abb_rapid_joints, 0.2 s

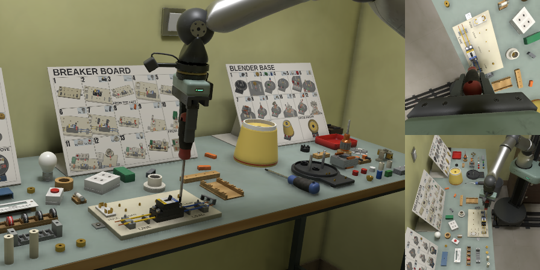R joints 5 50 18 68 -15 63 -9, 688 57 203, 1 0 -100, 40 -92 0, 33. Torso joints 587. Camera 601 1122 500, 5 -96 -27, -99 -7 9
MoveAbsJ [4.7,50.2,17.9,68.3,-15.4,63.4,-9.4], vmax, fine, tool0;
g_MoveTo 32.9;
Set_torso [586.9];

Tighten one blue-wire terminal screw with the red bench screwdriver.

MoveAbsJ [4.6,50.4,17.8,68.4,-15.5,63.1,-9.4], vmax, fine, tool0;
g_MoveTo 0.3;
